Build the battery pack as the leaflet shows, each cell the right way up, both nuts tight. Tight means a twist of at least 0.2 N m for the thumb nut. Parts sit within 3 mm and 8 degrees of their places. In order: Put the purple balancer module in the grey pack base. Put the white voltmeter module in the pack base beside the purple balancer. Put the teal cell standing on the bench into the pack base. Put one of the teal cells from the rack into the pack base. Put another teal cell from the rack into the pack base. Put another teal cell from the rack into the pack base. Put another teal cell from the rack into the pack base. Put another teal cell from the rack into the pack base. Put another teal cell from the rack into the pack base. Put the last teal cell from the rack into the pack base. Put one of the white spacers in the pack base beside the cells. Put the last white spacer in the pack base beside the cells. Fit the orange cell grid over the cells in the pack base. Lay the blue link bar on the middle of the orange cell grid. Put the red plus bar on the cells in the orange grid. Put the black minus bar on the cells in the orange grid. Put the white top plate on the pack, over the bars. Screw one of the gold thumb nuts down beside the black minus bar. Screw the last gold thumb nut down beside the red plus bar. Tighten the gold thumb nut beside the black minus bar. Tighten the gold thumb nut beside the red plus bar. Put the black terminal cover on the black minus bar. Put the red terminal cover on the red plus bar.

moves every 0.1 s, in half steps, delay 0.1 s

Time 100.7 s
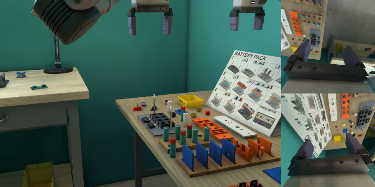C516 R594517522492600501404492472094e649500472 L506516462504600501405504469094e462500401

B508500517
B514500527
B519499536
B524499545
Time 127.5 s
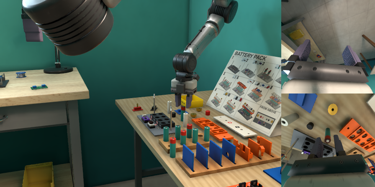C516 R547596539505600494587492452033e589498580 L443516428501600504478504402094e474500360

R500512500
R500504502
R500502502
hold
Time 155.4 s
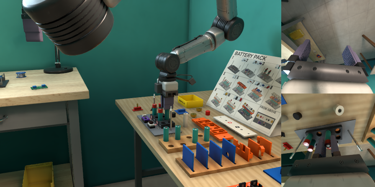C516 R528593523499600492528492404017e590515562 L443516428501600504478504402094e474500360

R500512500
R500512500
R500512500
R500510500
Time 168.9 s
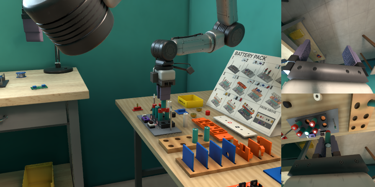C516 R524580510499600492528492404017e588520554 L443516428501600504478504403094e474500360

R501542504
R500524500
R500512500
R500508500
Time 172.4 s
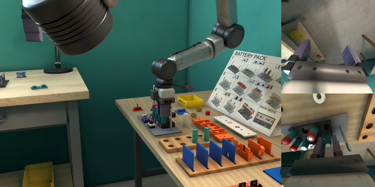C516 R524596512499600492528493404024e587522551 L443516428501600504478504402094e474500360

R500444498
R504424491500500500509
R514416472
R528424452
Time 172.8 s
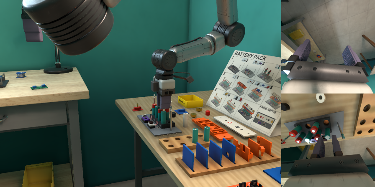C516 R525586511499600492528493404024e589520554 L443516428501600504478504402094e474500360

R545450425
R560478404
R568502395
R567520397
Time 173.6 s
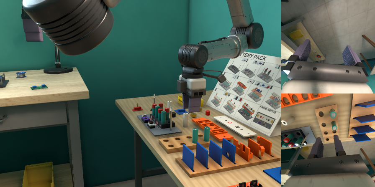C516 R546581477499600492528493404033e601524534 L443516428501600504478504402094e474500360

R504540491
R500524498
R500512502
R500508502
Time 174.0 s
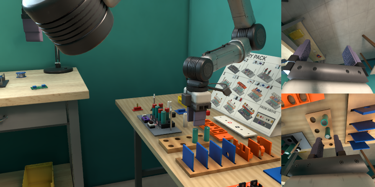C516 R548590473499600492528493404033e601525530 L443516428501600504478504402094e474500360

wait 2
R500500500
hold
R500502500
R500514500e491504504
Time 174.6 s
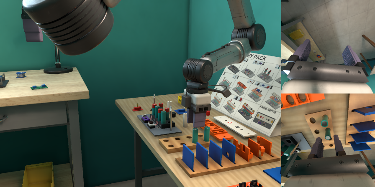C516 R548591473499600492528493404033e601525530 L443516428501600504478504402094e474500360

R500528500
R500532502
R500528500500500500475
R500520502
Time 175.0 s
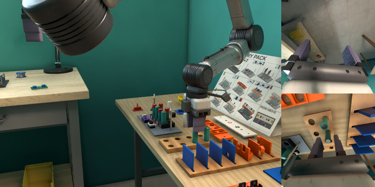C516 R548596473499600492528493404033e599525531 L443516428501600504478504402094e474500360

R500512502
R500506502
hold
hold
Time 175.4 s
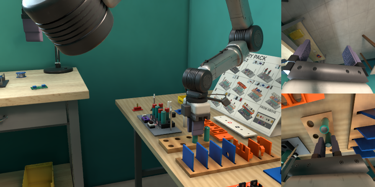C516 R548599474499600492528493404020e599526530 L443516428501600504478504402094e474500360

hold
R500488500
R498472502
R497446504
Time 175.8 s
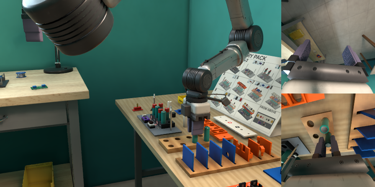C516 R548598474499600492528493404017e599526530 L443516428501600504478504402094e474500360

R496422507
R491404525
R480400549
R469414575
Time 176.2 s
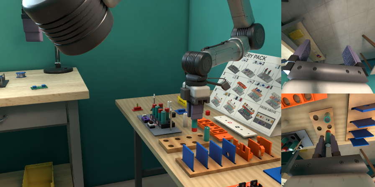C516 R547583476499600492528493404017e601524534 L443516428501600504478504402094e474500360

R461436594
R456456608
R455470615
R454486617
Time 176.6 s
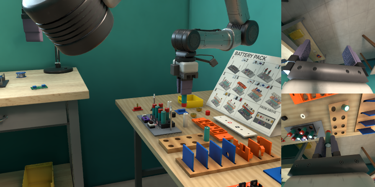C516 R540568495499600492528492404017e599519548 L443516428501600504478504402094e474500360

R453500615
R454520611
R458540600
R471566576
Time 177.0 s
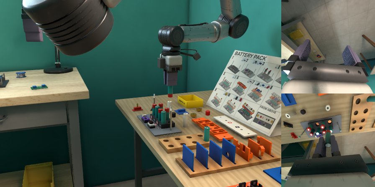C516 R530568519499600492528492404017e594512564 L443516428501600504478504403094e474500360

R482582549
R491576523
R499560506
R502538498
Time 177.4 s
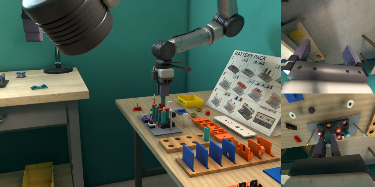C516 R525581531499600492528492404017e591512566 L443516428501600504478504402094e474500360

R502522498
R500512498
R500508498
hold
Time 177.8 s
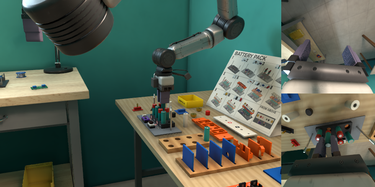C516 R525589531499600492528493404017e591513564 L443516428501600504478504402094e474500360

hold
hold
R500502500
R502506500
R502510498
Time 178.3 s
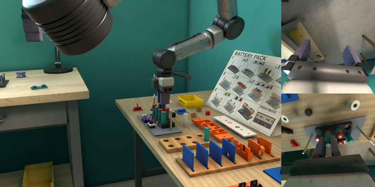C516 R525590531499600492528493404017e591514563 L443516428501600504478504402094e474500360

R502510498
R500512500
R500512500
R500510500
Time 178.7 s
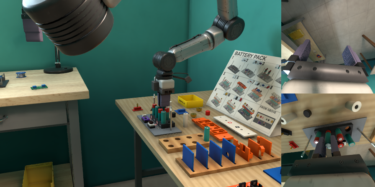C516 R526592531499600492528493404017e590514562 L443516428501600504478504402094e474500360

R500510500
R500512500
R500512498
R500512498
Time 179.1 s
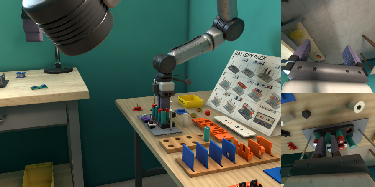C516 R526595531499600492528493404017e590515561 L443516428501600504478504402094e474500360

R500508500
R500504500
hold
hold
R500502500500500500515
R500502500500500500507
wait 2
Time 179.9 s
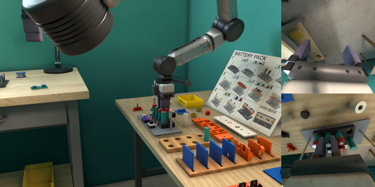C516 R526596530499600492528493404017e590516561 L443516428501600504478504402094e474500360

hold
hold
hold
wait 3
R500488500
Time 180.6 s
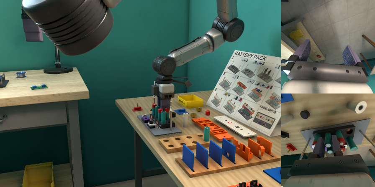C516 R526596530499600492528493404024e590516561 L443516428501600504478504402094e474500360

R500474500
R503460496
R509452487500500500509
R524454462
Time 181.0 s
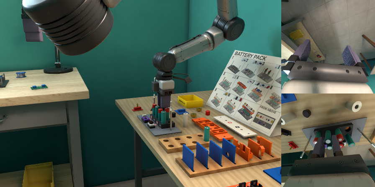C516 R526593530499600492528493404024e591514562 L443516428501600504478504402094e474500360

R539464436
R553478417
R559486408
R562492400
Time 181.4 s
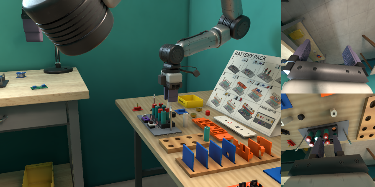C516 R533583518499600492528493404033e597514560 L443516428501600504478504402094e474500360

R564496394
R561498396
R559500399
R555508407
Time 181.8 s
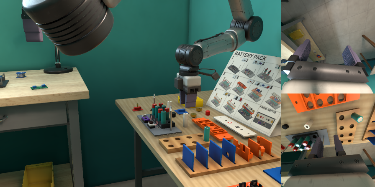C516 R547582497499600492528493404033e606517547 L443516428501600504478504402094e474500360

R551516416
R537526436
R523532458
R510530482
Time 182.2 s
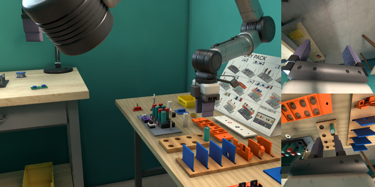C516 R557585479499600492528493404033e611518534 L443516428501600504478504402094e474500360

R505522495
R502514500
R500508500
hold
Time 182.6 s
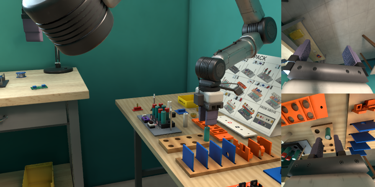C516 R559591477499600492528493404033e611519532 L443516428501600504478504402094e474500360

hold
hold
R502514502
R502528502
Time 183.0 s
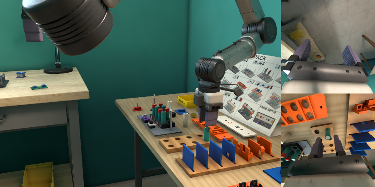C516 R559591477499600492528493404033e611519532 L443516428501600504478504402094e474500360

R500532502
R498528502500500500475
R500522500
R500514500
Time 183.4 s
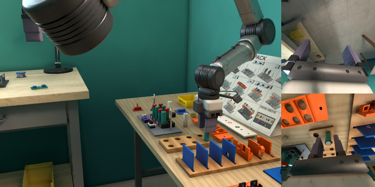C516 R559598477499600492528493404033e610520531 L443516428501600504478504402094e474500360

hold
R500502500
hold
hold
R500488500
